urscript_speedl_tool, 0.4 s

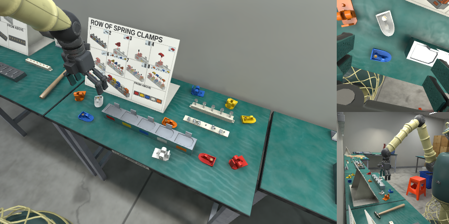R -293 498 536, 0 100 0, 92 0 -40, 112. Base. Camera 637, 1 77 64, 100 -1 0

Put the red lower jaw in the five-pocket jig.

speedl(in_tool([0.000, 0.002, 0.001, 0.00, 0.00, 0.00]), a=5)
rq_move(0)
set_base([0.211, -0.022, -0.531])
